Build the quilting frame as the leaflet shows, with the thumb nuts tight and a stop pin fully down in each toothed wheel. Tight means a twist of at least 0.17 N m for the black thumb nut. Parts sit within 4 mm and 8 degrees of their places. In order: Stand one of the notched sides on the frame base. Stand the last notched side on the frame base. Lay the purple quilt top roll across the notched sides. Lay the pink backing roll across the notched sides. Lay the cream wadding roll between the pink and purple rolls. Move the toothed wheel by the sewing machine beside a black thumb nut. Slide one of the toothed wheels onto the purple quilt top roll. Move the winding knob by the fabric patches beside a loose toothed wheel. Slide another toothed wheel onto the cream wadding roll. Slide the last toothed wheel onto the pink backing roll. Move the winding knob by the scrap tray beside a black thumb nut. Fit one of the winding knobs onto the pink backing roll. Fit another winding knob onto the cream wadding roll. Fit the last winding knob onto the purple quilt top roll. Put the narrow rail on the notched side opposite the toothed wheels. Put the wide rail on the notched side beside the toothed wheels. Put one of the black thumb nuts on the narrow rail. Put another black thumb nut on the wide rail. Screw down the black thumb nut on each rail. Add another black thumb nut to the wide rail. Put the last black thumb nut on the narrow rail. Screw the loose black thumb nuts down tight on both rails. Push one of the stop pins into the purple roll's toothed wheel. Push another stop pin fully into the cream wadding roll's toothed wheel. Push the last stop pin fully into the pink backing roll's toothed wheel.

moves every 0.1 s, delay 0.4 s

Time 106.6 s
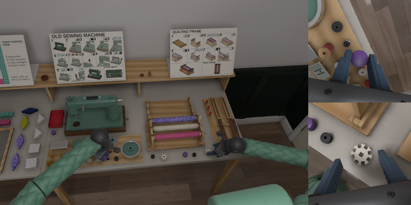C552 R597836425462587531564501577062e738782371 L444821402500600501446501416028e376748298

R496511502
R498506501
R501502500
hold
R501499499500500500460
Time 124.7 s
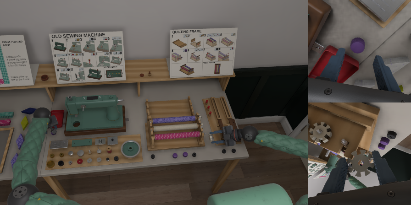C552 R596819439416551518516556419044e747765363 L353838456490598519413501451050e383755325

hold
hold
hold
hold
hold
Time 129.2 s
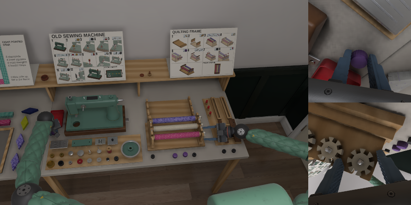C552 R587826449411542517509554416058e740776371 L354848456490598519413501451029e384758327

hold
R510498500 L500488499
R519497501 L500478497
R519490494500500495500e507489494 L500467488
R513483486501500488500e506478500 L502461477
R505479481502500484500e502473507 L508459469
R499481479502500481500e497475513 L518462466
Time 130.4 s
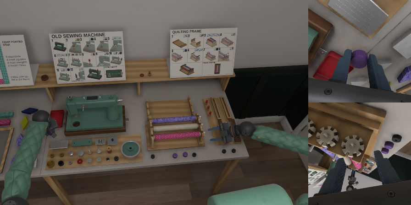C552 R593817441424563519523552418050e744765369 L359826443489597520413501451029e379751311

R484501484502499481500 L552495477
R482504486503500481500e463493543 L553497477
R481506486503500481500 L554499478
R480509486502500481500 L553500478
R480511486502500481500 L553501479
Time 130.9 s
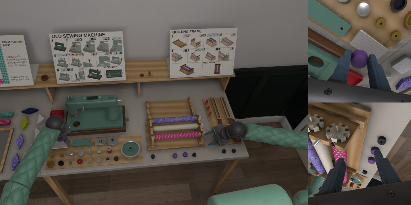C552 R586815431450584521541544420050e736759381 L383820429489597520413500451029e376747295

R480512488502500481500 L551501481
R480513490502499481500e440496541 L551501482e501499509
R479514491502499481500e438496538 L550501481
R480513493502500481500e437497534 L549500480
R481515494502500481500e434500530 L549501478
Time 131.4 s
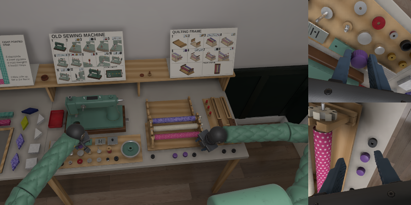C552 R576820425478594525553533422050e714757403 L408820419489597520413501451029e376747290

R482516495502500481500e434498526 L545500478
R484516497502500482500e436492522 L534498483
R486514500502499483500e441493517 L521498490
R490511501502500486500e455497512 L511497495
R494507501502500491500
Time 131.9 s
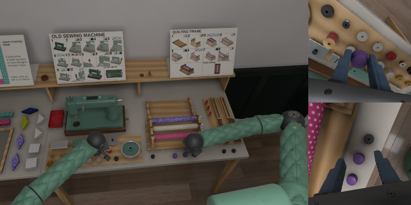C552 R564830421515594529563514423050e682755421 L436821408490597520413501451029e376747292

R498502500
hold
R501499499500500500500
L501499499
hold
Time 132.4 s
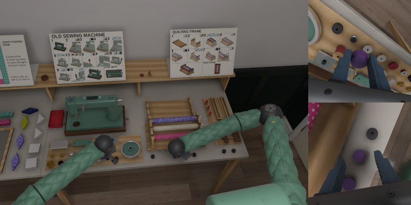C552 R557836421538587533565501424050e656752429 L444821404490598519413501451029e376747294

hold
L501498499
hold
R502498499
hold
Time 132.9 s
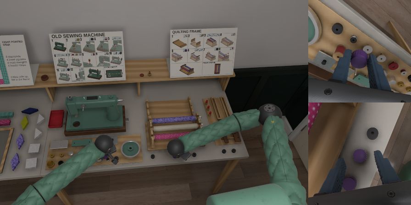C552 R557836421538587533565500424050e655752429 L444821404490598519413501451029e376747294

hold
R501499500
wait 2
R502506500500500500495
R503513500500500500492
R504516502
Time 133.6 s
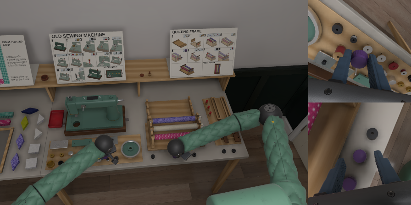C552 R558836422538587533565500424050e656752429 L444821404490598519413501451029e376747294

R504516503
R505514504
R505510504
R504506502
R502503500
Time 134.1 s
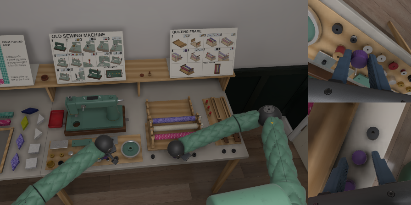C552 R558841422538587533565500424042e656755429 L444821404490598519413501451029e376747294

hold
hold
R501498499500500500460
R501498499500500500460
R501499499500500500460
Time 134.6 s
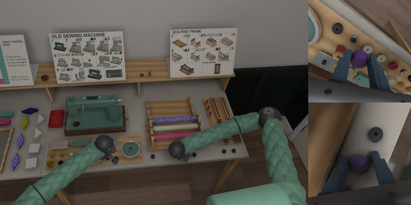C552 R560847424538587533565500424042e657758429 L444821404490598519413501451029e376747294

hold
hold
hold
hold
hold
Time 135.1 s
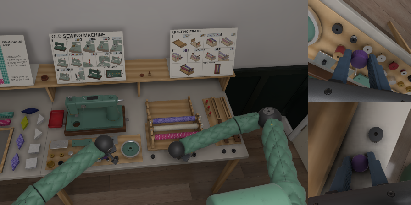C552 R560847424538587532565500424028e657758429 L444821404490598519413501451029e376747294

R502490499499500502500 L510502501500501500500
R505482500499500505500e514491498 L521506502500503500500
R509481502499500510500e529491494 L533509505500505500500
R513483503499500515500e543495489 L542512507501506500500
R516485504498500518500e552499484 L547512507501507500500
R519486503498500519500 L549511506500507500500
R520486502498500519500 L551508507500508500500
R521489502498500518500 L551508508500508500500
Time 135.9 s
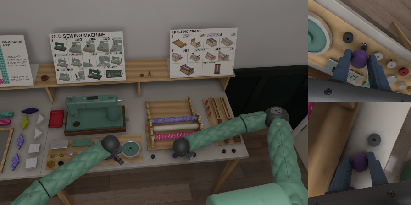C552 R562840425529591531564506424028e664755427 L454825406491598520411501455029e377749301

R523490503498500519500 L551507507500508500500
R523491503498500519500e556506464 L551507506500508500500e521510551
R523493503499500519500e553505462 L551507506500508500500
R523495503499500518500 L550507506500507500500
R523497504498500518500 L549510505500507499500
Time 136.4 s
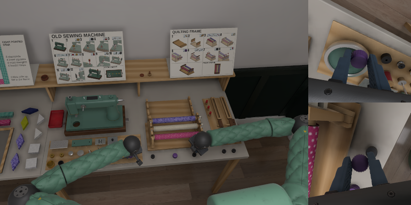C552 R572834427497596527559524423028e695755415 L480831410494598521405501468029e383755325

R524496507498500519500 L549513505501507499500
R524496509498500519500 L547515506501507500500
R522496510498500519500e533503461 L543516506500506500500
R519496510498500519500e526500467 L531513504500504500500
R517495510498500519500e521500471 L519509502500503500500
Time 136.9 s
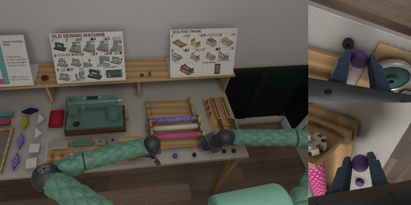C552 R584831429468591525550538422028e724759394 L504835414497598521402501480029e395762350

R514495512498500519500 L508504501
R512495516498500519500
R509495520499500519500
R504493521499500518500
R501493522498501517500 L499499499
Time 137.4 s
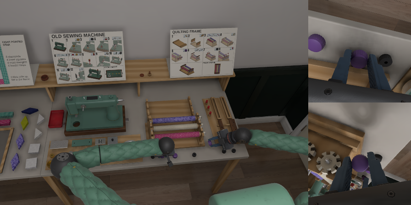C552 R596829435436574521532551420028e742759373 L524844417498598522400500490029e407769367

R498491520499501516500
R492493513500500512500
R488496505500500507500
R490497501
hold
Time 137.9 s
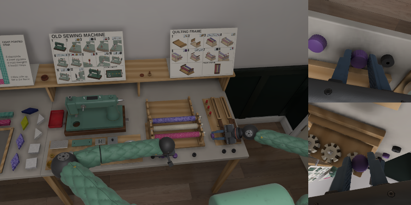C552 R600826447415549519514555418028e746765365 L524844417498598522400501490029e408769367

R499498499500500500500
hold
R499498499
hold
hold
hold
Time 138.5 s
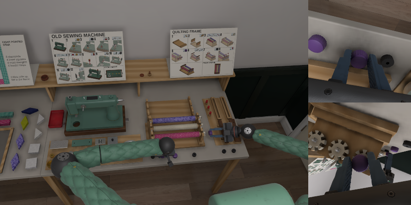C552 R597825450411541519508556418028e744772366 L524844417498598522400501490029e408769367

R498498498 L498499499
R497498498 L498500499
L498500499
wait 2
R494500499 L500502499
R489502499 L501506499
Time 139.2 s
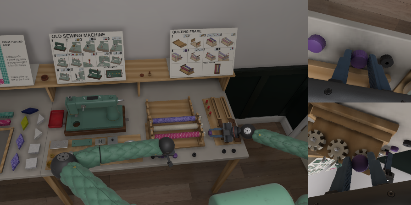C552 R596825449411541519509556418028e744772366 L524844417498598522400501490029e408770367

R491502499 L501508499
L501507499
L500505499
L500503500500500500514
L500501500500500500510
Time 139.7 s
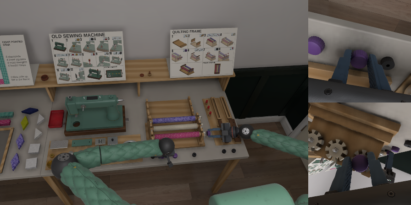C552 R593826449411541519508556418028e743773368 L524846417498598522400501490029e408770367

hold
hold
hold
hold
R496498498 L499488499
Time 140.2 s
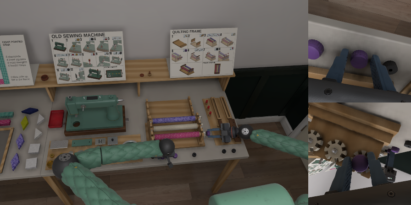C552 R593826449411541519508556418028e743773368 L525848417498598522400501490039e409772367

R494498498500500499500 L497478498501499500500
R495498499 L488474497500495499500
R497498500 L477476495499489498500
R497499499 L467480494498485498500e480488477
R498500497 L463484493498483498500e479487474
R499499497 L462486493498482498500
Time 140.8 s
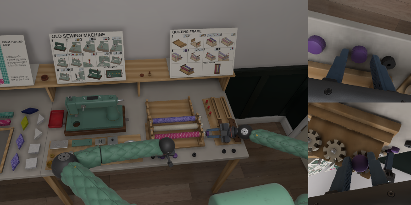C552 R592826449411541519509556418028e742772369 L524844417498597522401500490039e408770367

R499498497 L462487493498481498505
R499498498500499500500 L461486493498481498500
R498497499 L463486494498482498500
R498498499 L463485493498482498500
L462485492498481498500
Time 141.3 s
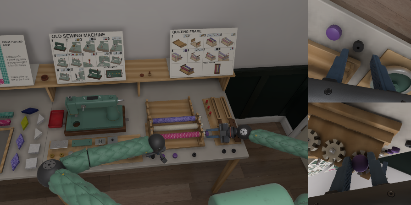C552 R591826449411542519509556418028e742772370 L508834414496598519407504464039e397763354

L463485492497482498500
R500499499 L462485493497481498500
L463485493498481498500
L463486492498481498500e489487471
L464485492498482498500e492488474
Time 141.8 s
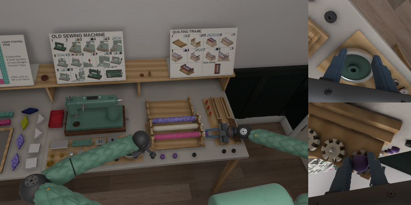C552 R591826449411542518509556418028e742772370 L488827411495599513425505434044e387758335

L464484493498482498500
L464484492498482498500
L465485492498482498500
L466486492498482498500
L467486492498483498500
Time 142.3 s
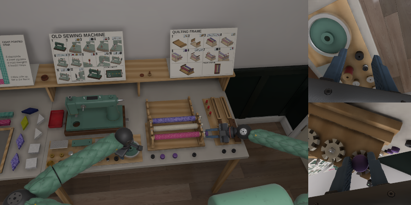C552 R591826449411542518509556418028e742773370 L469820407496600507453504412044e380752317

L474489494498487499500
L482493497499491500500
L492496499
L498498499500499500500
hold
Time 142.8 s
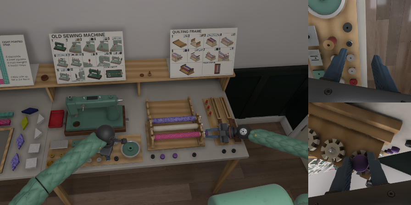C552 R590826449411542518509556418028e742773370 L450812403498600503485502401044e377748300

hold
hold
hold
R501499499 L502498500
R502499499 L503498500
hold
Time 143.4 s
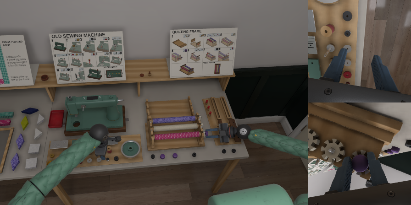C552 R590826449411542518509556418028e741773370 L445811402499600501493501400044e376747296

L501498499
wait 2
R498499498
R496499498
R494499498
R494499498
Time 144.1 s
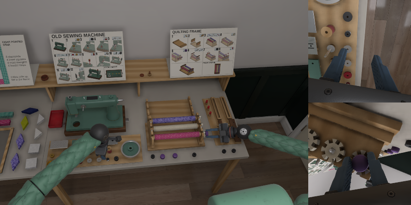C552 R591826449411542518509556418028e742773370 L445811403499600501493501400044e376747297

R496499498
hold
hold
R497500498
hold
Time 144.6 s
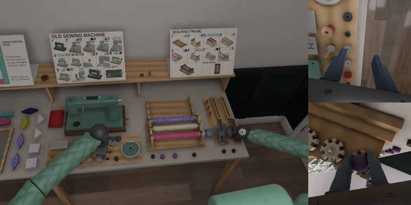C552 R589826449411541519508556418028e741773371 L446811403499600501493501400044e376747297

hold
R496501498
R496500497
hold
hold
R495500498
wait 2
R499500499
R502499499
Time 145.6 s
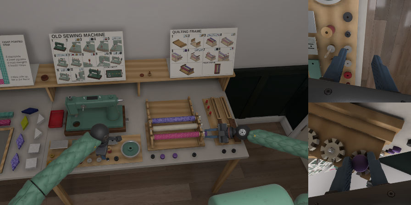C552 R589826449411541519508556418028e741772371 L446811403499600501493501400044e376747297

R504499499
R506499499
hold
R503499498
hold
hold
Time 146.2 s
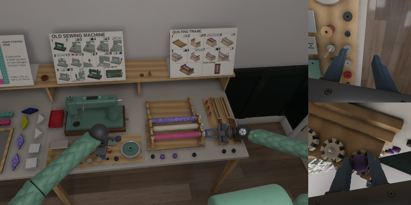C552 R590826449411541519509556418028e741773370 L445811403499600501493501400044e376747297

R500499498
R499499498500499500514
R499499498500499500510
hold
hold
hold
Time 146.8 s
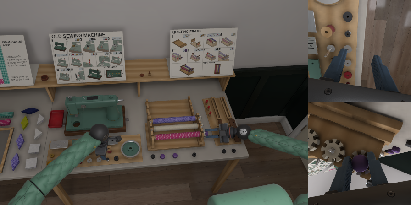C552 R590826449411541519508556418028e742773370 L445811403499600501493501400044e376747297

hold
R510498500500500499500
R518496500500500498500
R519490496501500493500
R515485491502500487500e506474500
R510481489502500483500
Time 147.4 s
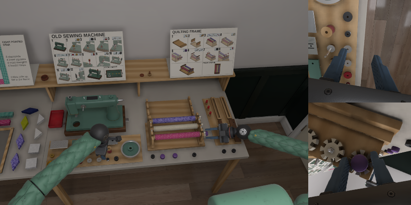C552 R590826449411542518509556418038e741773370 L445811403499600501493501400044e376747297

R505483487501500482504
R498485488502500482500
R493488487502500481500
R488490487502500481500
R484492486502500481500
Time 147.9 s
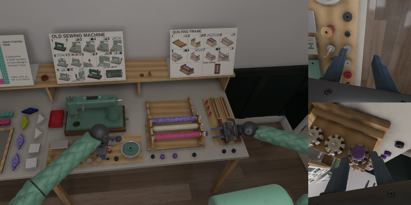C552 R598821446419556519519555419038e745762367 L446811403499600501493501400044e376748297

R479494484502500481500e471488539
R475496484502500481503e466486544
R471499484502500481500
R470503484501500481504
R469503484501500481500
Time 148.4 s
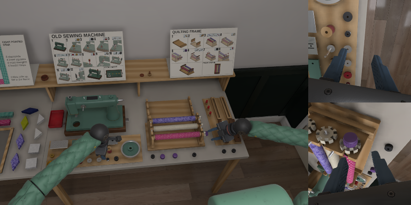C552 R592815439445581523538548421042e740753377 L445811403499600501493501400044e376748297

R467504484502500481500e437489551
R465508484502500481500e430488550
R464510485502500482504e425492545 Le501500507
R464514485502500481500e420495542
R466515487502500482500e420497535
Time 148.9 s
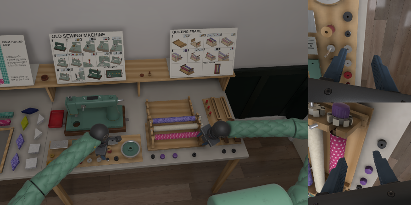C552 R576816431476594526553535422046e717747401 L445811403499600501493501400044e376747297

R466519487502500482500e418502529
R466519488502500481500e417503524
R470519491502500482500
R474519492502500484500
R481515494501500488500
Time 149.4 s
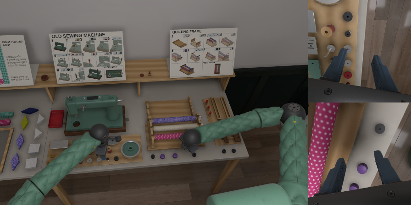C552 R556825423509595529562518423050e678742424 L445811403499600501493501400044e376747297

R487510496501500492500
R494505498501500496500
hold
R501499499500500500500
R501499499
